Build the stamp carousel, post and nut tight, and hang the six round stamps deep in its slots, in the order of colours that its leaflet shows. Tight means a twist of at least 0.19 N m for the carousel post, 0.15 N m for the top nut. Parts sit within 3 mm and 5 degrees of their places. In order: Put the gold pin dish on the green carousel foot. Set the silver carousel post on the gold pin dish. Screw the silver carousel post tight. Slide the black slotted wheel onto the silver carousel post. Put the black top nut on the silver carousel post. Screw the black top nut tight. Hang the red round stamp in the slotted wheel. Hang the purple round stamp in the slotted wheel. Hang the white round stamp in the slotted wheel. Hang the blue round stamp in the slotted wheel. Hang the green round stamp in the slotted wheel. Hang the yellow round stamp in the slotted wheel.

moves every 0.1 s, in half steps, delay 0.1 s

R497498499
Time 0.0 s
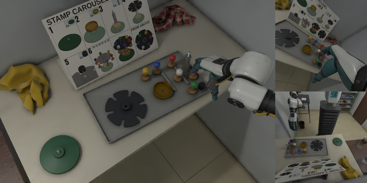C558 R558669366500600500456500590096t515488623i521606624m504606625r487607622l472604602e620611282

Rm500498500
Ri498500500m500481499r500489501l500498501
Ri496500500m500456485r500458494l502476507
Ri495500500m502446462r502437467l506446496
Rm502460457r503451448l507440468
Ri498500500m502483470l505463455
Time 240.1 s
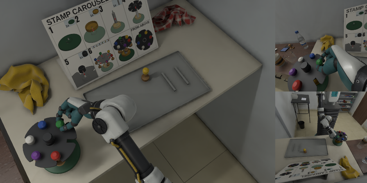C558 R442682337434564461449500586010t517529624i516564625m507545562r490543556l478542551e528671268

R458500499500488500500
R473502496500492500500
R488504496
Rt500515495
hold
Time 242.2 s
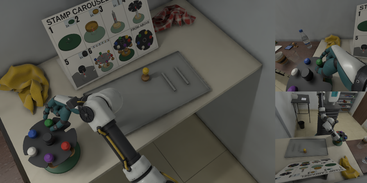C558 R434683338438564455442500581021t517522624i516573625m507545564r490542557l478541551e521667273

Rm499500506r501497504l500500502
Rl500500502
Rt497498500r500498503
R501498494r500500502l501500502
R507486500t496500500m500500501
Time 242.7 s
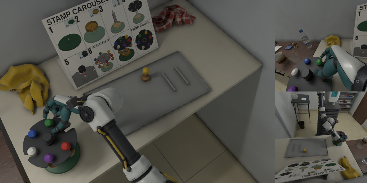C558 R434683338438564455442500581033t516512624i515577625m506544573r490539564l478539557e521667273

R517468508r500501501l500500502
R532456522t498502500r500501501
R552464535501506502500t501504500
R569484548501514502500t502504500
R580500557498520501500
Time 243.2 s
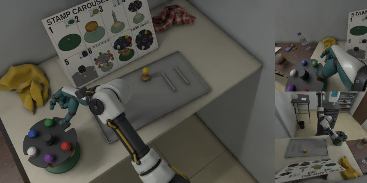C558 R440677342437564456443500582032t513514624i515577625m506544574r490540566l478539559e526667277

R585510565499520503500
R591520567499522503500
R594524567499522503500
R595524566499522503500
R594520564501522502500
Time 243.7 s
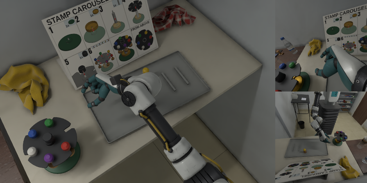C558 R464681361428562469460500592029t514516624i515577625m506544574r490541566l478539559e547666284

R595520562501524502500
R595520559499522503500
R594522557499522503500
R596524560500522500500
R597526565500524500500
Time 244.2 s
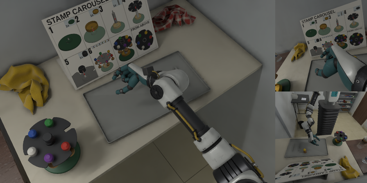C558 R486686376423561482476499597029t514516624i515577625m506544574r490541566l478539559e566661288

R596524568499522503500
R595524566499522503500
R594522564501522502500
R591524557500522500500
R579520548500520500500
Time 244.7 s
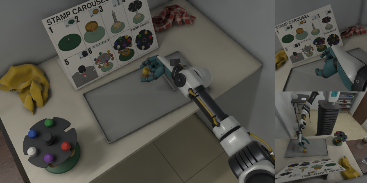C558 R512694395420559498497499600029t514516624i515577625m506544574r490541566l478539559e574654294

R556514537500516500500
R533508524501510502500
R516502509
R506496501500502500500
hold
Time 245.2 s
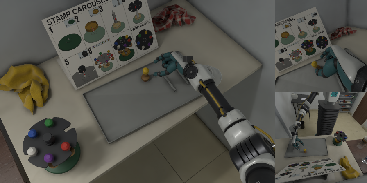C558 R523698403419558506506500600029t514516624i515577625m506544574r490541566l478539559e575651298

R499496496
hold
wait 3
R498494497
R497492495
hold
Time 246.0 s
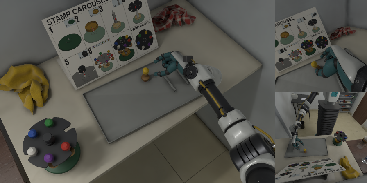C558 R523697403419559506507500600029t514516624i515577625m506544574r490541566l478539559e575651298

hold
hold
R486504500
R469514501
R458520499
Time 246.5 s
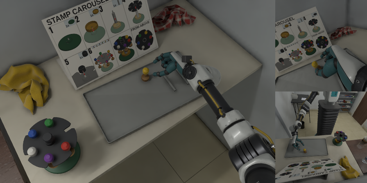C558 R522698403419559506507500600029t514516624i515577625m506544574r490541566l478539559e574651298

R460520498
R470516499
R480510499
R489502498
hold
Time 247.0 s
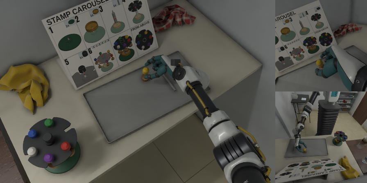C558 R514703404419559506507500600029t514516624i515577625m506544574r490541566l478539559e565653299

R499496496
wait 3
Rt500505500i500494500
Rt500511500i500488500
Rt500511500i500488500
Rt501510500i501488500
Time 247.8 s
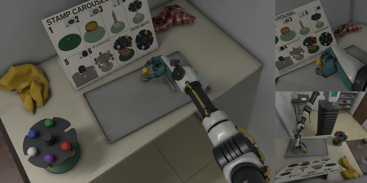C558 R514703403419559506507500600025t515519624i515574625m506544574r490541566l478539559e564653299

Rt500508500i500495500
Rt500498500i500499499
Rt501504498i501492497m500500499r500500499l501500499
Rt501511496i502486495m500500497r500500497l501500497
Rt501517495i502485495
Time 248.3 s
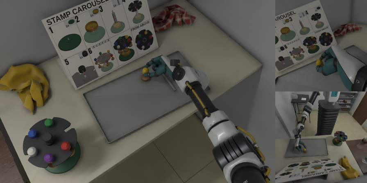C558 R514703403419559506507500600012t515527624i515564625m506544574r490541566l479539559e565653299

Ri502486496m500500497r500500497l501500497
R498494497t502516496m500500497r500500497l501501498
Rm500500497l500501498
Rm500500497r499500497l500500498
Ri503485495m500500497l500500498
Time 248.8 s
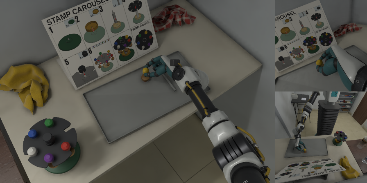C558 R514703403419559506507500600010t515528624i515563625m506544570r491540561l480540555e564653299

R499494498m500500497r500501497l500501498
R499484498
R499474496m500500497r500501498l500501499
R499466496
R501466494
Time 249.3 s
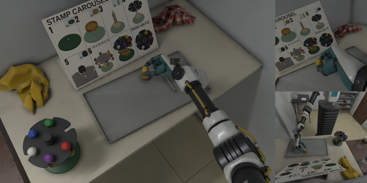C558 R514701404419559506507500600010t515528624i516563625m506544565r490541557l479541552e565653299

R501474497i501485495m500501499r500501499l500501499
R498486497
hold
hold
hold
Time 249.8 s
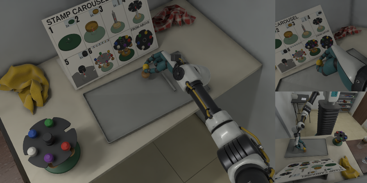C558 R514697404419559506507500600011t515528624i515563625m506545563r490542556l478542551e567653298

R483490482500494500500
R465486466500488500500
R446480445500482500500
R434474431500478500500
R427472421500476500500
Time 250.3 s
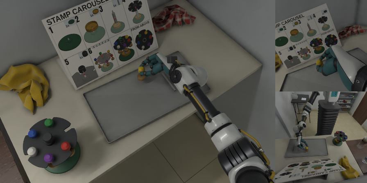C558 R508695398419559500500500600011t515528624i515563625m506545563r490542556l478542551e568655296

R426472419500474500500
R426472419500474500500
R427472424500474500500
R426474422500474500500
R427472424501474502500
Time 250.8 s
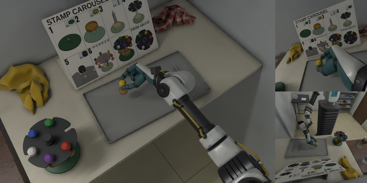C558 R492690380421559485481500598011t515528624i515563625m506545563r490542556l478542551e568660289

R427474424500474500500
R424476423498474501500
R424476423498474501500
R426478422500474500500
R429478423500474500500
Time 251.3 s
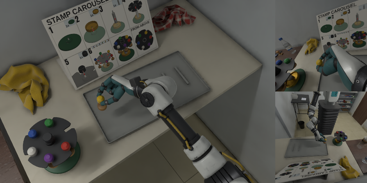C558 R471684359427559466458500591011t515528624i515563625m506545563r490542556l478542551e559666284

R434478424500476500500
R446482438500482500500
R463488455500486500500
R480492475
R492494488
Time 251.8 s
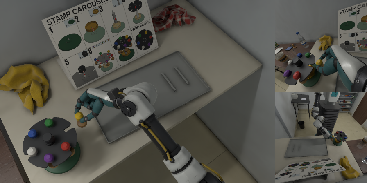C558 R457680342434559454443500582011t515528624i515563625m506545563r490542556l478542551e546669278

R497496495
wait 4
R501498497
hold
hold
hold
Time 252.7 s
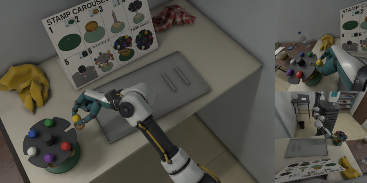C558 R456680341434559453441500581011t515528624i515563625m506545563r490542556l478542551e545669278

R488500486
R478502474
R472502469
R471502471
R473504475
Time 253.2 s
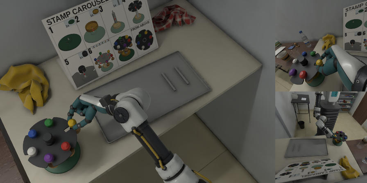C558 R452681337434559453442500581011t515528624i515563625m506545563r490542556l478542551e542671274

R477504480
R485506486
R490506492
R495506496
hold
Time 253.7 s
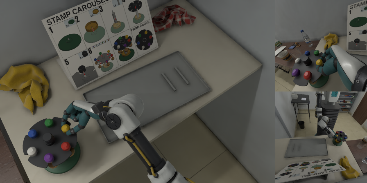C558 R448683333434559453442500581011t516528624i515563625m506545563r490542556l478542551e537672270

R498502497
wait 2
Rt500508498i501493498
Rt499500500i500499500
R501502497t500498500i500502500
Rt500496500i500504500
Rt500490500i500512500m500500502r500499502l500499501
Rt499487500i500515500m500498507r500497503l500500503
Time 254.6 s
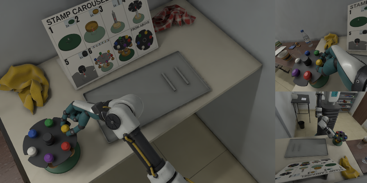C558 R447683333434559453442500581014t516526624i515564625m506545563r490542556l478542551e536672270

Rt498488500i499515500m500500506r500499506l500499503
Rt498491500i499511500m500500506r500499504l501498506
Rm500499505r500500503
Rt498500500i499501500m500499505r500500504l501499505
Rt499509500i500494500m500499502l500500502
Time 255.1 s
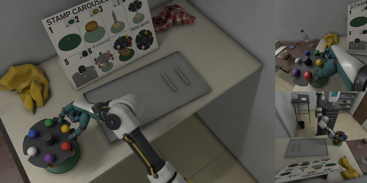C558 R447683333434559453442500581036t516512624i515582625m506544572r490540562l479540557e536672270

Rt500516498i501487499m500500498r500501500l500500499
R506494501t500521497i501481498m500500497r500500497
R514478507m500500497l501500497
R522460514t499503500i500495500m500500497r500500497
R528446520t499484503i499513502m500500502r500500502l500500502
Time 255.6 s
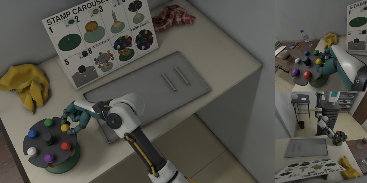C558 R449682334434559453442500581010t516530622i516566624m506543571r491540563l479539557e538672271

R535438523t499481502i499515501m500500502r500500502
R541432521t499487501i499511501l500500502
R538440518t500498500i500501500m500500502r500500502l500500501
R529454511
R518470505t500503500m500500502
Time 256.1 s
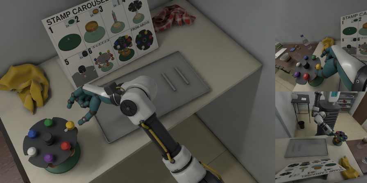C558 R458668339434559453442500581033t515514625i515579626m506543572r491540564l479539559e547668280

R507482500
R503490498
hold
hold
R499498498
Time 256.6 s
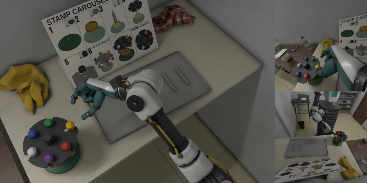C558 R460664340434559453442500581029t515516625i515578626m506543574r491540566l479539559e551667283

hold
R496500498
R486518497
R476538497
R473544496
R478538496
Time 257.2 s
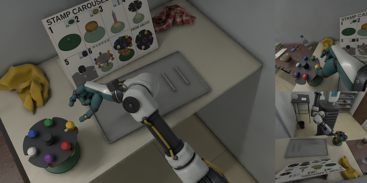C558 R457669340434559452441500581029t515516625i515578626m506543574r491540566l479539559e548668281

R487524495
R495510496
hold
hold
hold
R494510487
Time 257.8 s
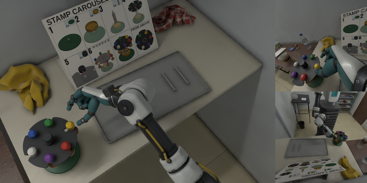C558 R455674340434559453442500581029t515516625i515578626m506543574r491540566l479539559e544669279

R489524481
R484532477
R483530478
R485524481
R488516486
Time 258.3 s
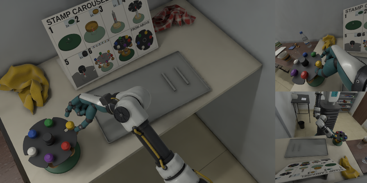C558 R452680337434559453441500581029t515516625i515578626m506543574r491540566l479539559e542671274

R494508492
R497504495
hold
hold
hold
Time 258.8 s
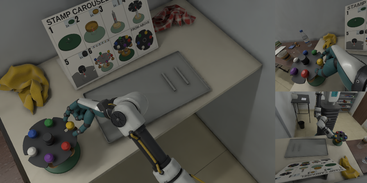C558 R451683335434559453441500581029t515517625i515578626m506543574r491540566l479539559e540672272

R499496503t500511500i500488500
R499496506
R501498504t500512500i500487500
Ri500494500
R501498497t499501500
R499496496t500505498i501493498m500500499
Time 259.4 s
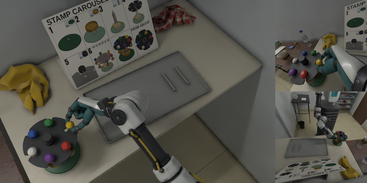C558 R451683336434559453441500581012t516528625i515565626m506543574r491540566l479539559e540671273

R492496491t501512496i502486495m500500497r499500497l500500498
R483494485t501518495i503482494l501500497
R482496483t501517495m500500497r500500497
R485498486t501516496i502486496m500500497r500500497l501501498
R491500490t501510498i501491498m500500497l501500498
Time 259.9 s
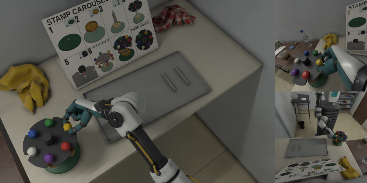C558 R449682334434559453441500581010t515528624i516563625m506543572r490540563l479539557e538672271

Rt501508498i501493498m500500497r500500497l500500498
Rm500500497l500500498
R499498498t500508498m500500497r500501497l500500498
Rm500500497l500501498
hold
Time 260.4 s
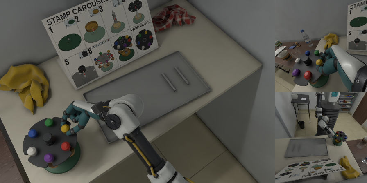C558 R448683333434559453441500581011t516528624i516564625m507544566r490540559l479540553e537672270

hold
Rt500504499i500496499
Rt501500500i500499500m500500501
Rt500498500i500502500l500499501
Rt500496500i500504500
Rt499490500i500511500m500500502r500500502l500500502
Rt499487500i500514500l500500502
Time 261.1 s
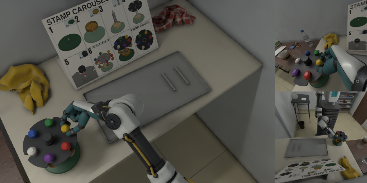C558 R448683333434559453441500581014t516526624i516566626m507544565r490541557l478540553e536672270

Rt499491500i500513499m500500506r500499505
Rt499494500i499505500m500500506l500500502
Ri499499500m500500506r500499503
Rr500500502l500500502
Rt499505500i500498500r500501503l501499504
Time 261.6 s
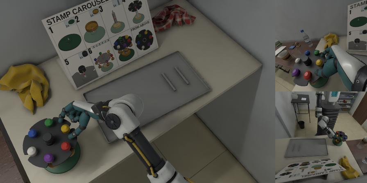C558 R448683333434559453442500581033t515513625i515580625m507543573r490540563l478540556e536672270

Rt500512499i501493499m500500499r500501501l501499502
Rt501518497i502487498m500500497r500501498l501500498
Ri502487498
Rt499492501i499506501m500500502r500500502l500500502
Rt499486502r500500502l500500502
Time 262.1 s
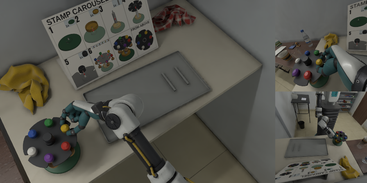C558 R448683333434559453441500581012t516529622i517567624m507543571r490541563l479540556e537672270

Rt499487501i498510501r500500502
Rt499492500i499503500r500500501l500500501
Ri500501500
R498496497
R499494496t499500500
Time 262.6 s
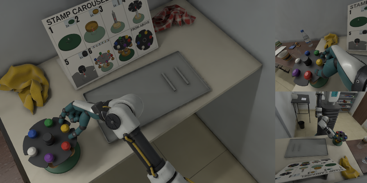C558 R448683333434559453441500581032t515514624i515577625m507543574r490540565l479539559e536672270

R498492497
R498492497t500502500
Rt501503500
R499494498
hold
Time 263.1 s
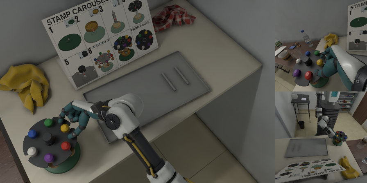C558 R447682333434559453441500581031t515514624i515577625m507543575r490540566l479539559e536672270

Rt500501500
hold
hold
R503478501
R509458506
R524442518
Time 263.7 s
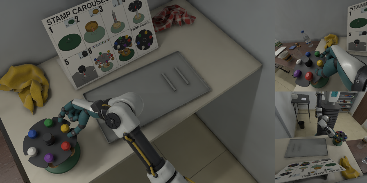C558 R448680333434559453442500581030t515516624i515577625m507543575r490540566l479539559e536672270

R540438526
R551436533500498500500
R554440534
R545452527
R531466518
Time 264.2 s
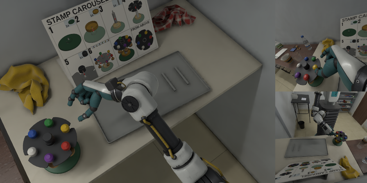C558 R459665341435559452441500581030t515516624i515578625m507543575r490540566l479539559e547668282

R514480507
R504488502
hold
R499496498
hold
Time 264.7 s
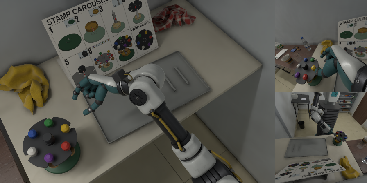C558 R462662343435559452441500581030t515516624i515578625m507543575r490540566l479539559e552665286

hold
hold
hold
hold
hold
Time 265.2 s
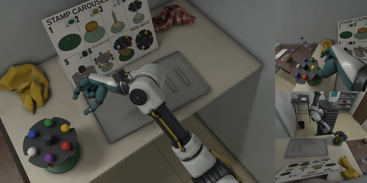C558 R462662343435559452441500581030t515516624i515578625m507543575r490540566l479539559e552665286

hold
hold
hold
hold
hold
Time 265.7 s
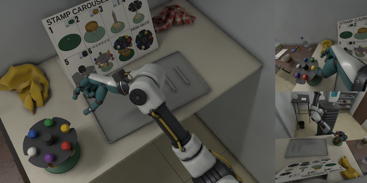C558 R462662343435559452441500581030t515516624i515578625m507543575r490540566l479539559e552665286

done
